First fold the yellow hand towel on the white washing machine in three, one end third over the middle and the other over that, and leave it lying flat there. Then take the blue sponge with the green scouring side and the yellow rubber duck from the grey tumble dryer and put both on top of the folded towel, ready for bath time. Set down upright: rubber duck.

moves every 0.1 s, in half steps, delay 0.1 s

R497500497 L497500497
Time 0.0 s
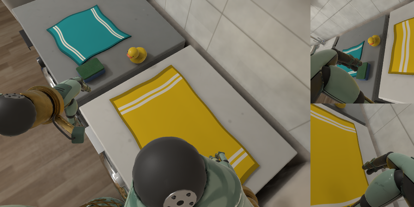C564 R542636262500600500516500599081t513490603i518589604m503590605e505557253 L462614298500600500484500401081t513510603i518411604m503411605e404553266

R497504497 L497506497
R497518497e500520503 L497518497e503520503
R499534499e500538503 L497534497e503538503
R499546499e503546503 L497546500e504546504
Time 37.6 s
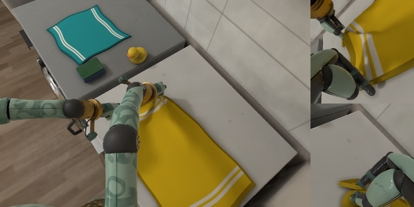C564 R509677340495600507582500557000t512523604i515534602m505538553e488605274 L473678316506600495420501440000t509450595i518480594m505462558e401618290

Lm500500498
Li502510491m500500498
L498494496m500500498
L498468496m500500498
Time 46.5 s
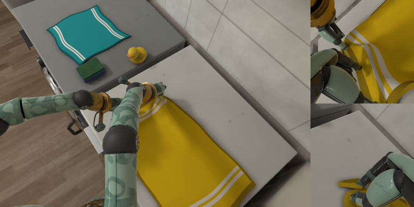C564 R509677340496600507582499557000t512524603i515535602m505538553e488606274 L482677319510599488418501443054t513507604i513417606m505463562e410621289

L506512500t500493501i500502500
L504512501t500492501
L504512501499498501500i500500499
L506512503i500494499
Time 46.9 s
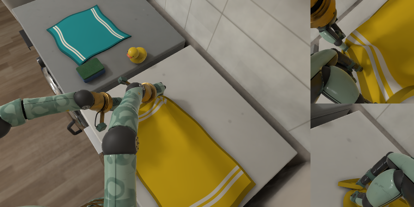C564 R509677340496600507582499557000t512524603i515535602m505538553e488606274 L483677320510599488418502442050t513504604i513421607m505463562e411621289

L506512503t500493500
L506512503499498501500t499494500
L506512503t499494500
L507512501500498503500t499493500
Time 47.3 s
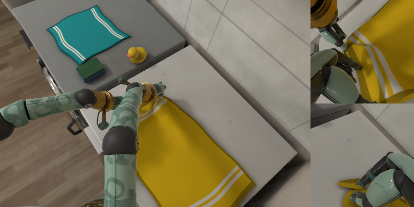C564 R509677340496600507582499557000t512524603i515535602m505538553e488606274 L484677321511599488419501441048t514500604i513417606m505463562e413622288

L507510501
L507510504500498500500t499493500
L507512504500498500500t499493501
L506512503t499493501
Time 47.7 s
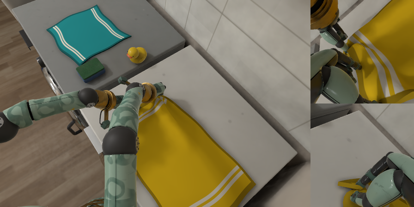C564 R509677340496600507582499557000t512524604i515535602m505538553e488606274 L486677322511599488420502440044t513496604i513416606m505463562e416623288

L506512503499498501500
L506512503t499495500
L507512501501498501500t499496500
L506512503501498501500
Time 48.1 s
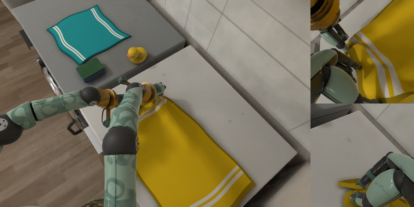C564 R509677340496600507582499557000t512524604i515535602m505538553e488606274 L487677323510599488421501439043t513494604i513416606m505463562e418624287

L507512504t499496500
L506512503500498500500
L504512501
hold
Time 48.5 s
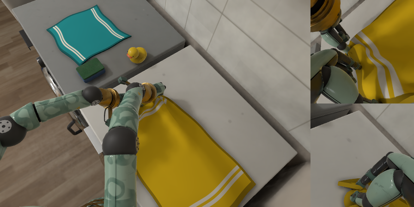C564 R509677340496600507582499557000t512524604i515535602m505538553e488606274 L488677324511599488421501439042t513494604i513416606m505463562e420624286

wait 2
Lt500487500i500512502m500500499
Ri507472477 Lt501472496i501528502m500500497
Lt503462490i502540498
Lt502468490i502536495m500500497
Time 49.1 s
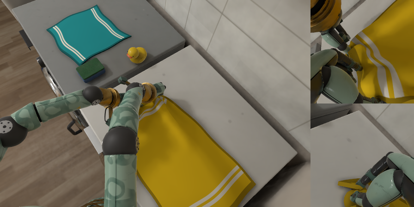C564 R509677340496600507582499557000t512524603i515535602m505538553e488606274 L489677325512599489421502438021t514479603i514429608m505463560e420624286

L495516493t501480491i502529490m500500497
Lt502472488i505535479
Li505531481m500500497
Li504528484
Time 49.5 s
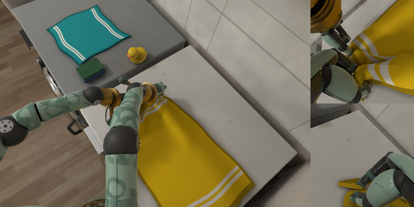C564 R509677340495600507582499557000t512524603i515535602m505538553e488606274 L489677324512599489421502438000t514459598i514448605m505463557e420624286

Lm500500498
Li505531483m500500498
R503494500501500501500 L497504497503502503500m500500498
R501476499507498504500 L494486495511506502500m500500498
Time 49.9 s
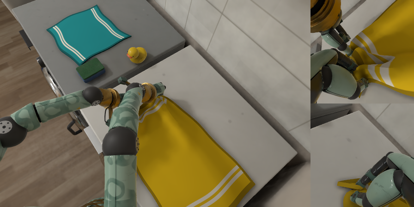C564 R509677340496600507582499557000t512524603i515534602m505538553e488606274 L488677324511599489421502438000t514455598i514445605m505462555e420624286

R500460497510496504500 L491468492520510502500m500500498
R498450493511494502500 L490452488524512500500
R498446487513494504500 L488446484525510499500i505533482
R499448486515496508500 L488446481524508498500
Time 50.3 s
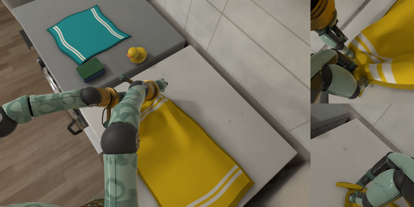C564 R509670341493599513580498559000t512524603i515534602m505538553e487598271 L487671325509600501417508444000t514454599i514444605m505462554e414617288

R501460487512498508500 L492458485518506498500
R500482494 L495482493
hold
R499502499
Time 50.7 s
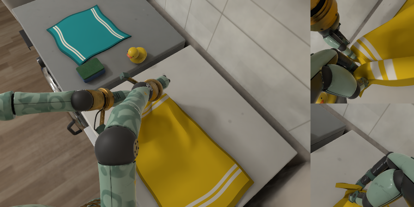C564 R509661339488597521579497561000t512524603i515534602m505538553e488591268 L486662323511598514415516449000t514454599i514444605m505462553e411610288

Ri507472478
hold
L497498492
hold
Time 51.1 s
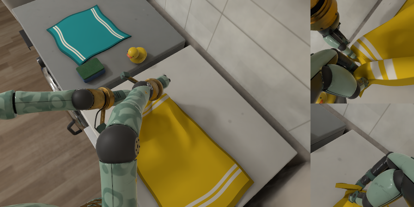C564 R509661339488597521579497561000t512524604i516534602m505538553e488590268 L486663323511599513415516449000t514454599i514444605m505462553e411609288

R499498499
R499498499
hold
hold
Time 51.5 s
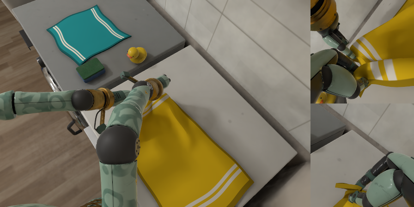C564 R510661339488597521579497561000t512524604i516534602m505538553e488590268 L486663323511599513415516449000t514454599i514444605m505462553e411609288

L496500496
R497496494503498500500 L495496493501502499500
R504476487510498507500 L496470483510500492500
R512452475520498513500 L499442472518498486500
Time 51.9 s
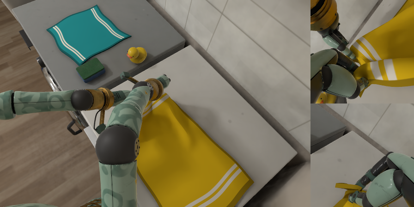C564 R510659339486596524579497561000t512524604i516534602m505538553e488588266 L486660322513598516416520450000t514454599i514444605m505462553e409607288

R521442465526498519500 L504436460522496485500
R526446459528498523500 L509444451522494485500
R535464453528498523500 L519464444522494488500e506502500
R541486446526498521500 L528486439524496492500e524514500
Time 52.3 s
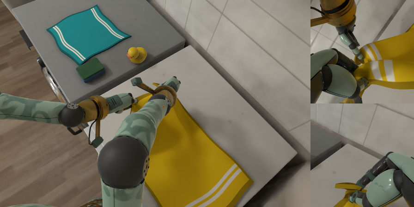C564 R516647331471585543578496562000t512524604i516534602m505538553e494577258 L489648313522592533420537452000t513454599i514444605m505462553e406602287

R546504441525500520500e545494487 L532502435522498493500e540520498
R546514441523500519500 L534512431521500492500e548522495
R540528442522498517500 L531524436515506492500e545530495
R534540445521498516500 L530536443508512491500t504481488
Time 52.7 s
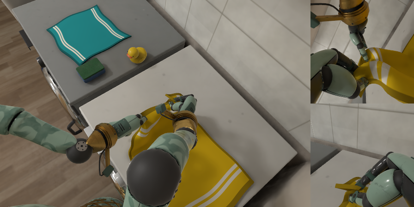C564 R524649320460573556579496562000t512524604i516534602m505538553e502576255 L496649301526585546423547458000t513454599i514444605m505462553e414605287

R530548449518500513500 L526548451504516487500
R528552455515500511500 L522554455501518484500
R525554461513500509500 L519556461502516483500
R522556464512500508500 L517556467505514483500
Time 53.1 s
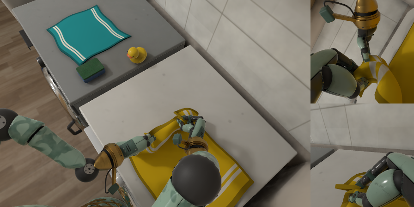C564 R532661309452559565579496561000t512524604i516534602m505538553e522587255 L504661290542579545424557469000t513454599i514444605m505462553e421619286

R520556467510500507500 L514556467506514481500e509576490
R517554470509500505500 L513554468508514480500
R509534481 L508534480506510487500
R501512493 L500512492
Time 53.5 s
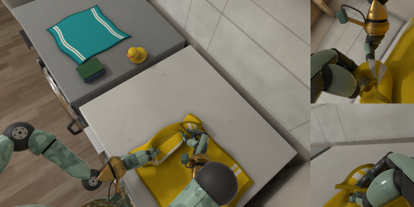C564 R536672304450553568579496561000t512524604i516533602m505538553e531599254 L508671284555571544429568479000t514454599i514444605m505462553e422632284

hold
R499500499500500500500
hold
hold
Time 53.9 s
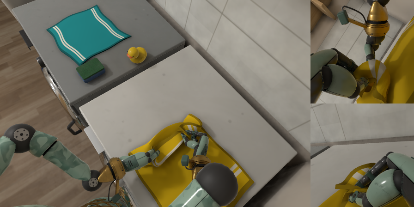C564 R536672304449553568579496562000t512524604i516533602m505538553e531599254 L507672284555571544430568479000t514454599i513444605m505462553e422633284

R489478512499502501500 L489478509509504505500
R477456525499506504500e469462510 L480456522517510511500
R473450530499508504500 L476448527520512513500
R473450530499506504500 L474450525520510513500t504480487
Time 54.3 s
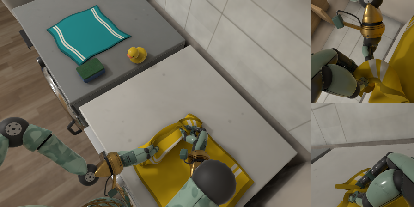C564 R534666307450552569581498559000t512524604i516534602m505538553e528595255 L505666287553570547425565488000t514454599i513444605m505462553e420627286

R477452528499506504500 L477452522523510510500
R480456525500506503500 L481456521524512509500
R484464521503502503500 L482468516524514503500e473478505
R485474516504500501500 L484476515527516495500e465502509
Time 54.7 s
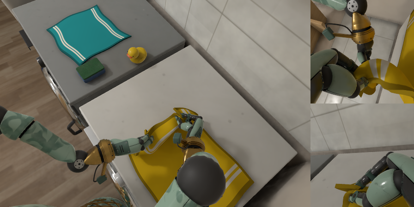C564 R529655314452551571583501556000t512524604i516534602m505538553e520585254 L500655294553564555420560508000t514454599i513444605m505462553e413613288

R487480515504500501500 L485482513528518490500e465514509
R488484513506500503500 L485486511528518490500e469518507
R491484510507498501500 L486486509529518489500
R491484510506498500500 L486486509529520489500
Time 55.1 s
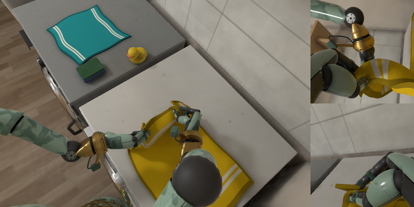C564 R527652317451548572583500556000t512524604i516534602m505538553e518583254 L498652297564550559426561529000t514454599i513444605m505462553e407615290

R491482510506498500500 L486488509529520489500
R489484509507500501500 L486488509529518489500
R490486508506500503500 L488488508529518492500
R493488505506498503500 L490490505529518494500
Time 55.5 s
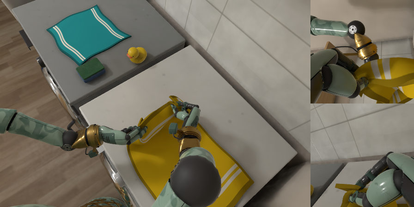C564 R525649320450545574582498557000t512524604i516534602m505538553e518582254 L496648299575531558437558552000t514454599i513444605m505462553e401619290

R500494497507498504500e504504501 L496496496531516499500e500506500
R504500490509500505500 L504500487533512500500
R506504484510502507500 L508502483533510503500
R510504480509500508500 L508504480536508505500
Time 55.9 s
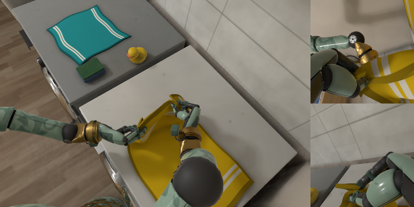C564 R526648319448538576582498557000t512524604i516534602m505538553e520584253 L497648298582515555444541572000t514454599i513444605m505462553e402619290

R512504481509500508500 L508504480536508505500
R509506481509500508500 L508504480536508505500
R509506481509500508500 L506506481534508507500
R509506481509500508500 L508506480534508507500
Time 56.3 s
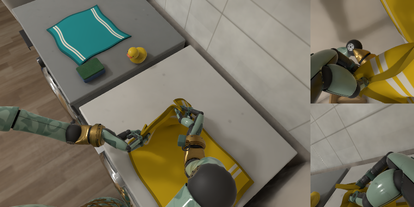C564 R528649315445529579582500557000t512524604i516534602m505538553e526588251 L500649295585505553447517583000t514454599i513444605m505462553e405617290

R511506483510500507500 L508506480534508507500
R511508483510500507500 L508506480530508509500
R506504487 L504504487519504506500
hold
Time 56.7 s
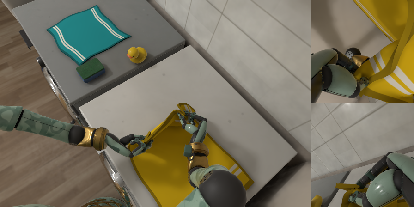C564 R531650312444522580582500557000t512524604i516534602m505538553e530591250 L502650292587499549451497587000t514454599i513444605m505462553e407615290

R496498499
hold
hold
hold
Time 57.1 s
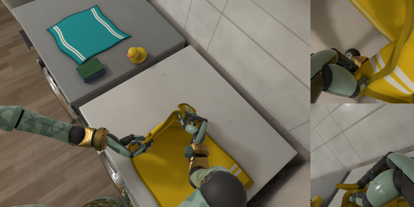C564 R531650312444522580582500557000t512524604i516534602m505538553e530591250 L502650292587499549451496587000t514454599i513444605m505462553e408615289

hold
R505508488506502503500 L504508484510500507500
R509516478509502505500 L510516474522500515500
R513520474510500504500 L516518468525498517500e520498496
R514522475510498504500 L516520468523498519500
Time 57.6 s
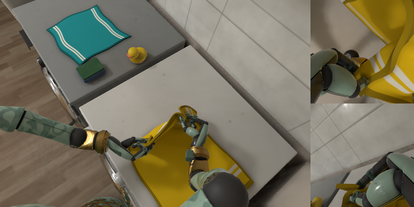C564 R532652309444517581582500557000t512524604i516534602m505538553e534596249 L504652289587500549451484586000t514454599i513444605m505462553e411614289

R514526475507498504500 L516522468523500519500
R514528475 L514526470522502517500
R514532475 L513532471519508515500
R513536477496500502500 L512536473517512511500i506533482
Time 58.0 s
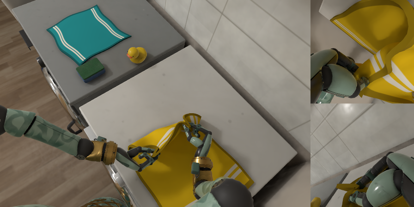C564 R536658304443512581582499558000t512524604i516534602m505538553e538604247 L508658283587503549455463582000t515454599i513444605m505462553e420611286

R512540478493498502500 L513540471515514508500
R512540481492498500500 L513540474513516506500
R506524487 L508526483
hold
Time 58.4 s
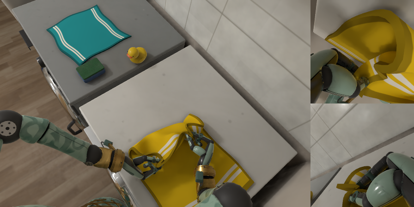C564 R539667300442515580581503559000t512524604i516534602m505538553e540609247 L512666278591503540466452581000t514454599i513445605m505462553e425615284

L494500495
hold
hold
hold
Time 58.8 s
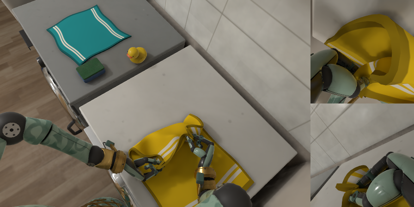C564 R539667299442515580581503559000t512524604i516534602m505538553e540609247 L512667277592504540466452581000t514454599i513445605m505462553e425615284

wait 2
Rt505530488i505479485m500500501 Lt502485491i505529486m500500501
Rt502511497i500500499m500499504 Lt499507502i502511496m500500502
Rt501489501i497527504m500500505 Lt498531505i500490500m500501505
Rt501482501i497536503m500499507 Lt498538505i499484500m500501508
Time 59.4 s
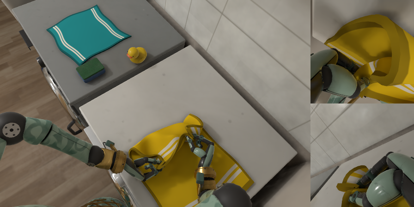C564 R539667299442515580581503558003t511523604i515540604m505537556e540609247 L512667277592504540466452581000t514462602i513445605m505463555e425615284

Rt502480500i498537500m500499506 Lt498538502i499480500
Rt501487500i500522499m500500505 Lt500520500i500488500m500500505
Rt500496499i500507499 Lt500507500i500496500
Lt500499500
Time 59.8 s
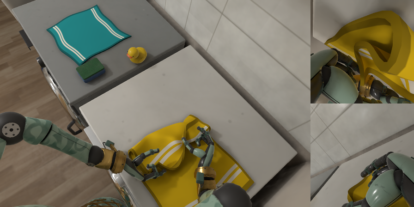C564 R539667300442515580581503558037t513505604i513574605m505536562e540609247 L512667277592504540467452581038t513496604i513427605m505464562e424615284

Rt500501500 Li500501500
hold
hold
hold
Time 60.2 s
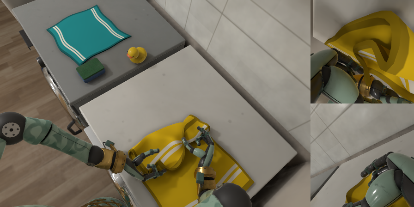C564 R539667300442515580581503558036t513506604i513573605m505537563e540609247 L512667277592504540467452581036t513494604i513428605m505463562e424615284

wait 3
R497498500
hold
hold
R500498497499500499500 L494498495
R511492485494500492500 L484498485501500499500
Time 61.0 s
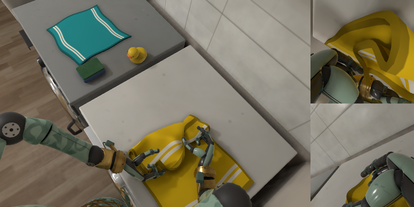C564 R540667300442516580581503558036t513506604i513573605m505537563e540609247 L512667277592504540467452581036t513494604i513428605m505463562e424615284

R519484474488498484500 L469496474501496496500
R521478468482498478500 L454492464497492494500
R521472468482498475500 L443488459494490492500
R513468474482496475500 L440482467490486491500e474496511
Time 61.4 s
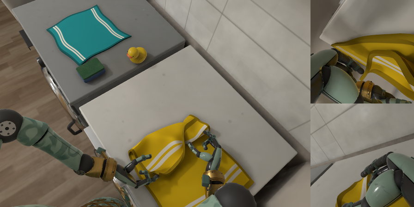C564 R545663293445534576580498560036t513506604i513573605m505537563e537600246 L503665271590501544461455580036t513494604i513428605m505463562e423611284

R506468481480496474500 L447474481483482489500e469498513
R501468487482496473500 L456470492478480488500e471500511
R495466490485496472500 L462472497478482488500
R492466490483494474500 L466472499480482490500
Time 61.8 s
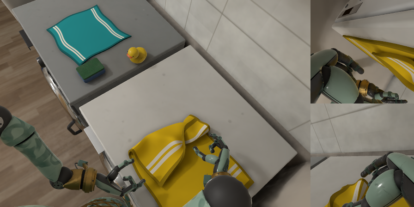C564 R546657290451555568577490563036t513506604i513573605m505537563e529588249 L492659269582502557446471579036t513494604i513428605m505463562e416610287

R491464492483494474500 L470472500481484491500
R490464493483494474500 L480482498487490494500
R490468493485494475500
R494480495491496483500
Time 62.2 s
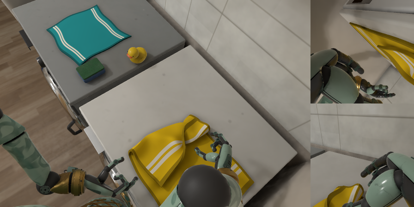C564 R545650289460570559572485567036t513506604i513573605m505537563e520581251 L488656269578504563439481577036t513494604i513428605m505463562e412610288

hold
hold
hold
hold
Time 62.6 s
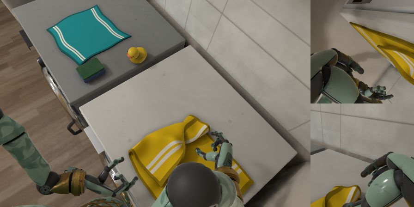C564 R545649288463574556571483569036t513506604i513573605m505537563e516579251 L488656269578504563439481577036t513494604i513428605m505463562e413610288

hold
R493498499 L494500500
L496500502
hold
